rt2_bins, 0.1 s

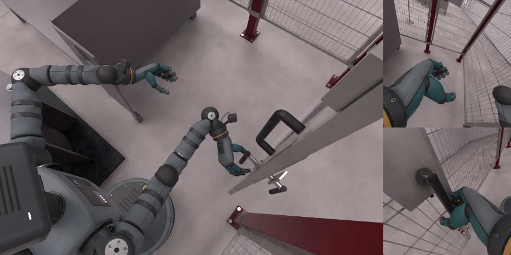R 513 -310 776, 32 -78 -53, -92 -38 1, 32, tips 16 22 124, 21 68 126, 4 69 125, -12 70 122, -28 74 109. L 555 89 855, 20 -79 -57, -95 -31 9, 52, tips 15 -13 124, 21 -80 125, 4 -80 126, -12 -81 122, -28 -83 110. Camera 293 -284 1576, 23 26 -94, 64 -77 -5

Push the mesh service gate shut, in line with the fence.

0 126 118 128 128 130 130 192 127 129 128 128 127 128 128 127 128 128 127 128 128 126 128 128 129 128 128 128 128 118 128 128 128 128 128 128 128 128 128 128 128 128 128 128 128
